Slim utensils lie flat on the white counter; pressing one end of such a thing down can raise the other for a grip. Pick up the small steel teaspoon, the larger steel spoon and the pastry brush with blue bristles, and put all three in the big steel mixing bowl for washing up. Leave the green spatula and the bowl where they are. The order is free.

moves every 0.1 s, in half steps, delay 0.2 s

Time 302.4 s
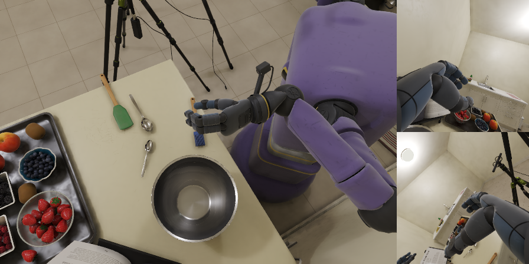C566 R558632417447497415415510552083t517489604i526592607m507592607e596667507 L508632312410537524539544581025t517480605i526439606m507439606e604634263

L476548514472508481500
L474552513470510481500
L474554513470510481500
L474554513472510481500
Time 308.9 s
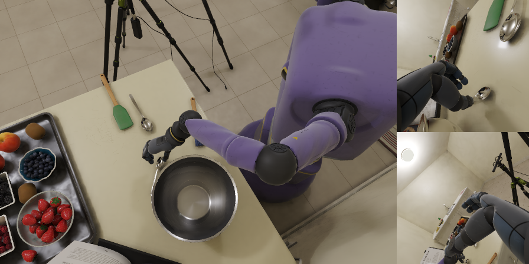C566 R558632417447496415415510552083t517489604i526592607m507592607e596666507 L482722315496591459600507505027t517481606i526439607m507439607e555644288

L502536504
L502530502
L502520500
L502514500
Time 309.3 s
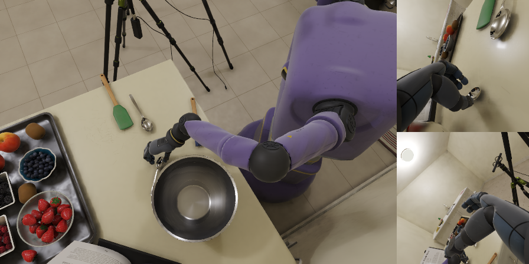C566 R558632417447497415415510552083t517489604i526592607m507592607e596666507 L482729316496591459600506504027t517481606i526439607m507439607e553647290

L504514500
hold
L504504500
Lt500500499
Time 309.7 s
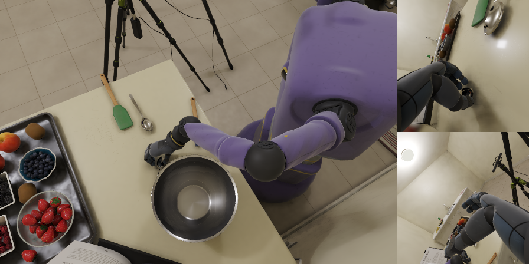C566 R558632417447496415415510552083t517489604i526592607m507592607e596666507 L482733316495591459600507504026t517481606i526439606m507439606e551649291

hold
Lt500494499i500505500m500505500
L506502501t500496500
L510498499
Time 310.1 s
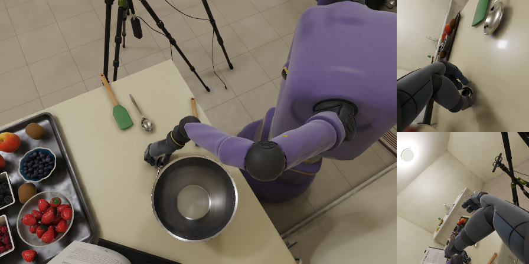C566 R558632417447496415415510552083t517489604i526592607m507592607e596667507 L482733316495591459600507505026t517481605i526439606m507439606e551649291

L512498499t500497500i500505500m500505500
L512500499i500505500m500505500
L510500499t500497500i500505500m500505500
L510500499t500497500i500505500m500505500
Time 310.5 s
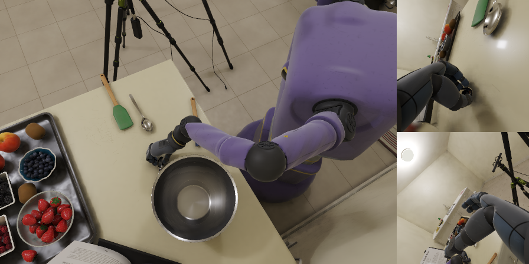C566 R558632417447496415415510552083t517489604i526592607m507592607e596666507 L483733316495591459600507504016t517476605i526444606m507444606e552648291

L510500499t500497500i500505500m500505500
L510502499t500496500i500505500m500499500
L510502499t500496500i500505500
L510502499t500496500i500505500
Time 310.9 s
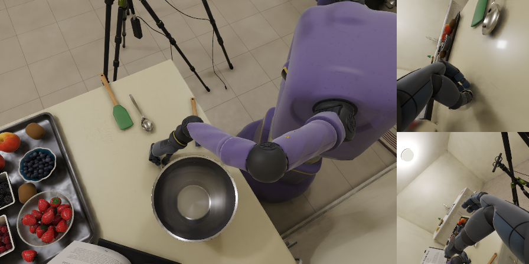C566 R558632417447496415415510552083t517489604i526592607m507592607e596666507 L484732316495591459600507504007t517473605i526450607m507450607e552648290

L508502499t500498500
L506500499t500501500
L502490502498502498500t500502500
L497476506498504498500i500506500
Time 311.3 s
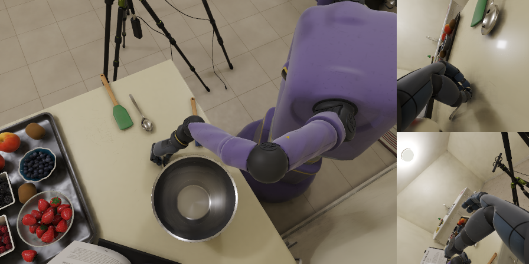C566 R558632417447496415415510552083t517489604i526592607m507592607e596666507 L485732316495591459600507504005t517470605i526450607m507450607e552648290

L491456513500506498500t500499500i500502500m500499500
L486442519500506496500t501490497i500507497m500504498e505482507
L481432522500508496500t500495500i500505500m500505500e506484505
L481428522500510496500e504492500
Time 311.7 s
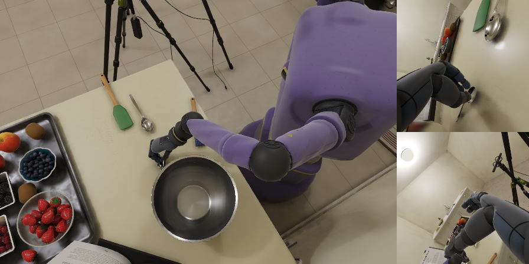C566 R558632417447496415415510552083t517489604i526592607m507592607e596666507 L483726318496591459600505501004t517471605i526451607m507451607e553645290

L482430520498510496500t500499501i500502501m500502501e504490504
L486442517498508496500t500498500i500501500m500501500e498488514
L488454515500506498500t501490496i500508496m500505498
L493468509500504500500t502480491i500514492m500508496
